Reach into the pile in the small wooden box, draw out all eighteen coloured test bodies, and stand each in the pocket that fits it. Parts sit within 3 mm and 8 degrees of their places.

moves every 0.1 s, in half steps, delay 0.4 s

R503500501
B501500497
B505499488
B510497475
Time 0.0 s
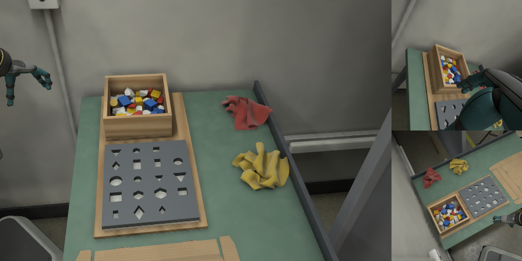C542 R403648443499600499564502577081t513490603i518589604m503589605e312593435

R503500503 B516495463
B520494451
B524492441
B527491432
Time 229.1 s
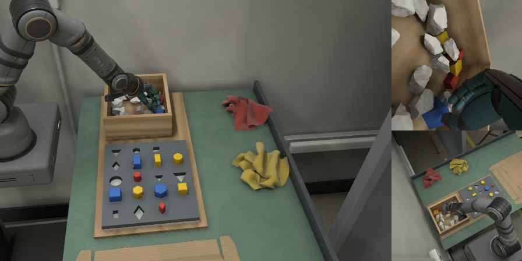C542 R474707508548587487524502597015t513525604i517553605m503553605e414603455

hold
hold
Rt500502500i500498500m500498500
Rt500504500i500496500m500495500
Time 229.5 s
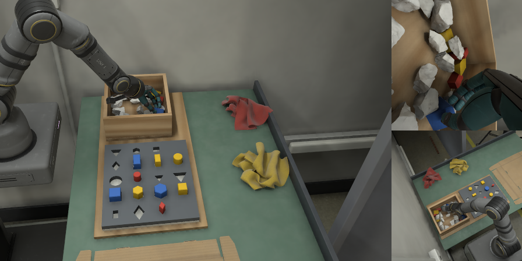C542 R475709508548587487523502597015t513525604i517552605m503553605e415604456

Rt500504500i500496500
Rt500504500i500495500m500495500
Rt500499500i501500500m500495500
Rm500495500
Rt500501500i500499500m500497500
Rt500506499i499495499m500500499
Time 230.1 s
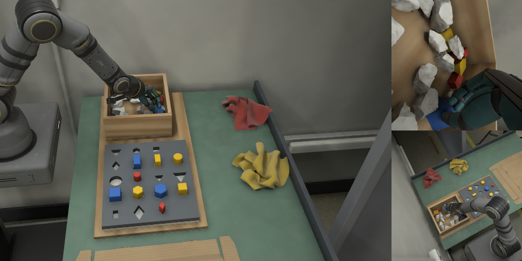C542 R475710508548587487523502597009t513527604i517550605m503549605e415604456

hold
Rt500507499
Ri500496499
hold
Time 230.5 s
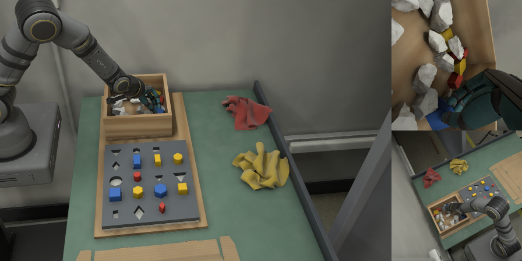C542 R475709508548587487523502597008t513526605i518549606m503544605e415604456

Rt501505498
hold
R500502494
R498500490
R497498486
R497494486
R497492486
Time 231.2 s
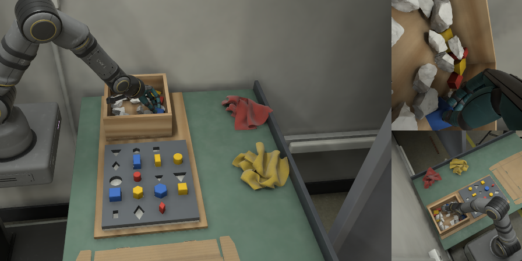C542 R475709508548587487523502597006t513528605i518548606m503545604e415604456

R498490488
R498492490
hold
Rm500499500
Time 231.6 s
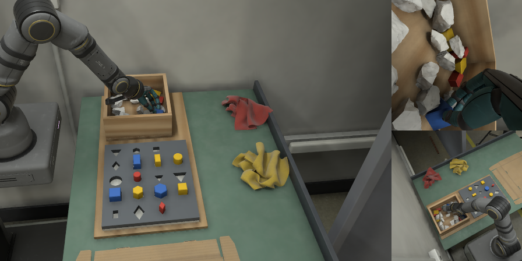C542 R475709507548587487523502597005t513529604i518548606m503545604e415603455

Rt500502500i500497499
hold
hold
R501504497503494501500i500498499
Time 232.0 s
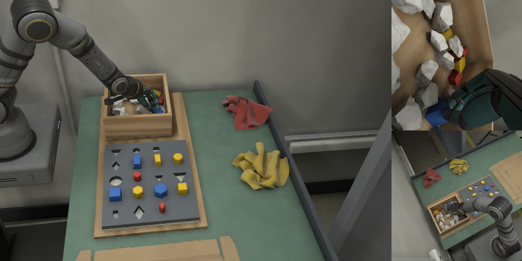C542 R474708505548587487523502597003t513531604i518547605m503545604e414603453

R501506497503488503500t500501500i500499500
R501510497504482505500t500499500i500501500m500501500
R501512497504480505500t500498500i500502500m500502500
R501514497504478505500t500498500i500503500m500503500
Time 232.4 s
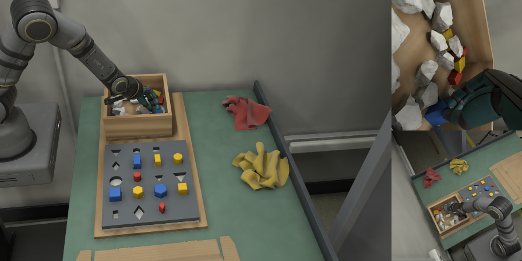C542 R474708505548587487523502597002t513531604i518546605m503545605e414603453

R501514497504480505500t500497500i500503500m500503500
Rt501495500i500507500m500508500
Rt501492500i500509500m500511501
R500502500501496502500t501492500i500509500m500508501
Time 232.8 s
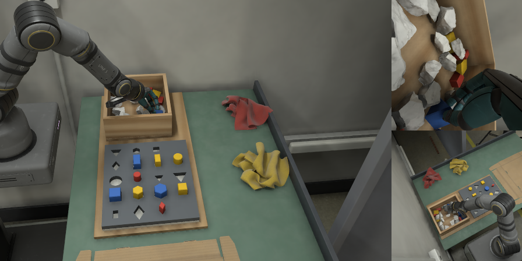C542 R474709505547588492515501599005t512529604i518548605m503546605e417605448

R500500500t501496500i500504500
Rt500501500i499500500
Ri500498500
Rt500505500i500497500m500497500
